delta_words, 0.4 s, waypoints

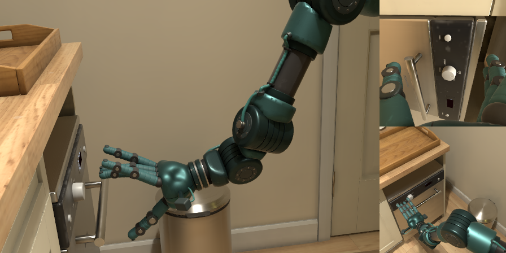R -163 457 847, -96 26 -12, -26 -97 -3, 126, tips 0 -76 145, 35 102 129, 12 74 147, -12 74 147, -35 102 129. Camera 1113, -2 34 94, 100 6 0

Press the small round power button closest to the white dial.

R left 5 up 2 near 2 tipleft 2 close 3t500504500i500501499m500496500r500496500l500500499
